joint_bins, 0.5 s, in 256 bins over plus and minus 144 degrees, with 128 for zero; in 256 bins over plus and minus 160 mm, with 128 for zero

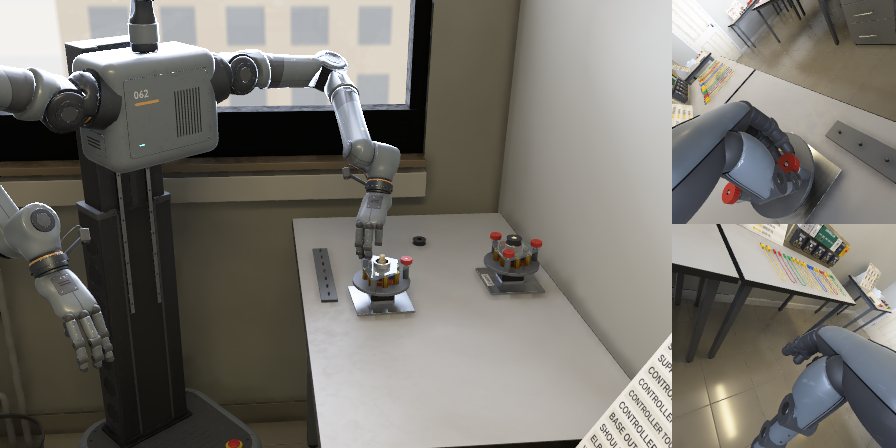R joints -12 117 -36 124 5 -14 104, 443 -405 158, 0 0 -100, 100 0 0, 96, tips 17 -13 122, 29 106 123, 6 107 125, -18 107 121. L joints 7 86 -32 119 95 -37 -35, 458 304 113, 0 0 -100, -54 84 0, 21, tips 18 -27 124, 25 -66 124, 6 -64 125, -13 -41 60. Torso joints 740. Base. Camera 1541 -894 883, -64 65 -40, 71 71 1

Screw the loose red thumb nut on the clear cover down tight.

128 128 128 128 128 128 128 255 128 128 128 128 128 128 128 128 128 128 128 128 113 121 136 134 86 128 178 82 128 132 127 128 124 128 128 124 128 128 128 128 128 128 128 128
